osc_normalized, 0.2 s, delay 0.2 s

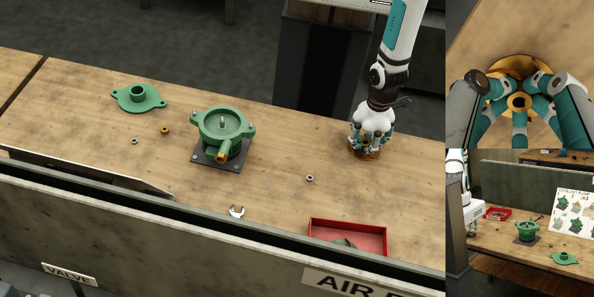R 365 180 22, 0 -1 -100, 97 -24 0, 22, tips 0 -19 146, 18 -6 146, 11 15 146, -11 15 146, -18 -6 146. Base. Camera 1366 54 1090, -62 -17 -76, -27 96 1

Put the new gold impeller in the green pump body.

[0.002, 0.003, 0.055, 0.000, 0.000, 0.000, 0.91, 0.000, 0.000, 0.000, 0.000, 0.000, 0.000, 0.000, 0.000, 0.000, 0.000, 0.000, 0.000, 0.000, 0.000, 0.000, 0.000, 0.000, 0.000]
